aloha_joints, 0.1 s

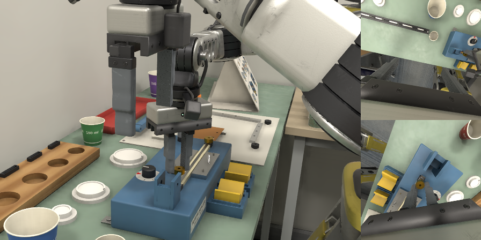R joints 82 -12 -87 81 -99 94 -42, 339 148 929, 0 0 -100, 71 71 0, 20. L joints 157 86 -127 116 -72 115 -147, 302 394 1112, 0 0 -100, 0 -100 0, 110. Torso joints 408. Base. Camera 122 837 1261, 28 -90 -32, -95 -31 4
[2.748, 1.496, -2.212, 2.026, -1.250, 2.011, -2.566, 1.00, 1.426, -0.213, -1.511, 1.417, -1.721, 1.637, -0.737, 0.19, 0.408, 0.000, 0.000, 0.000]

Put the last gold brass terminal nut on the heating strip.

[2.748, 1.497, -2.212, 2.026, -1.250, 2.011, -2.566, 1.00, 1.423, -0.214, -1.515, 1.414, -1.725, 1.632, -0.737, 0.00, 0.408, 0.000, 0.000, 0.000]
